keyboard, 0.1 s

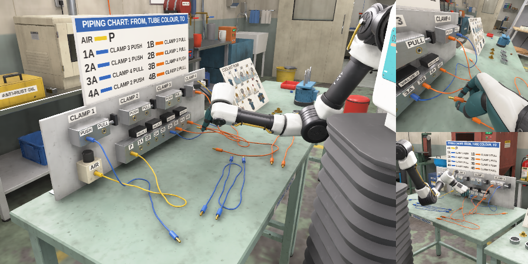R 30 439 1112, -43 88 19, 40 0 92, 1, tips 15 36 124, 16 57 125, 7 45 62, -10 43 56, -22 42 51. Base. Camera 528, 0 38 92, 100 -1 0

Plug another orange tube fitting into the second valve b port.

> a2 w1 x1
